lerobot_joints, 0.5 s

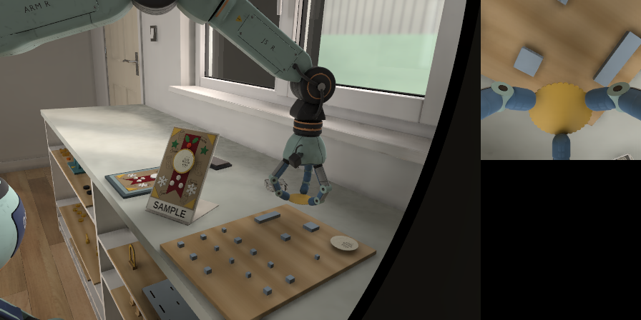R joints 22 55 62 4 55 -116, 580 -241 59, 0 0 -100, -5 100 0, 49, tips 0 -33 135, 28 16 135, -28 17 135. Torso joints 258. Base. Camera 60 -741 373, 55 78 -31, 83 -56 4
{"j1.pos": 21.6, "j2.pos": 55.0, "j3.pos": 61.9, "j4.pos": 3.9, "j5.pos": 54.9, "j6.pos": -116.4, "grip.pos": 35, "thumb_x.pos": 0.0, "thumb_y.pos": -33.1, "thumb_z.pos": 134.9, "index_x.pos": 28.1, "index_y.pos": 16.2, "index_z.pos": 135.1, "middle_x.pos": -28.0, "middle_y.pos": 16.7, "middle_z.pos": 135.4, "t1.pos": 257.9, "forward.pos": 0.0, "left.pos": 0.0, "turn_left.pos": 0.0}

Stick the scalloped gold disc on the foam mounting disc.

{"j1.pos": 11.3, "j2.pos": 50.8, "j3.pos": 69.9, "j4.pos": 2.3, "j5.pos": 50.8, "j6.pos": -105.4, "grip.pos": 24, "thumb_x.pos": 0.0, "thumb_y.pos": -31.2, "thumb_z.pos": 134.1, "index_x.pos": 26.4, "index_y.pos": 15.2, "index_z.pos": 134.3, "middle_x.pos": -25.5, "middle_y.pos": 15.0, "middle_z.pos": 134.4, "t1.pos": 257.8, "forward.pos": 0.0, "left.pos": 0.1, "turn_left.pos": 0.0}
